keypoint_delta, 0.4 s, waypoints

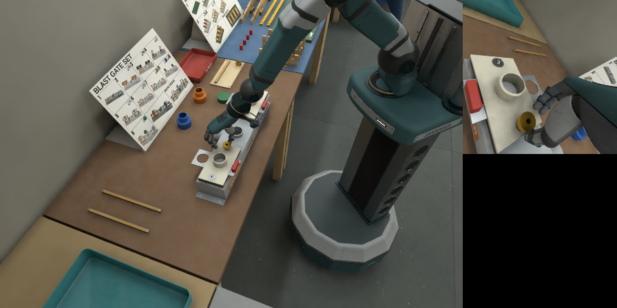R -74 877 762, 1 100 1, -99 1 -16, 36, tips 11 18 124, 23 69 125, 6 70 125. Base. Camera 1801, -3 78 63, 100 4 0

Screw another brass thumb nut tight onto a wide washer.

R513500473492500499506499497t506509499i500502500m500502500 B500500500
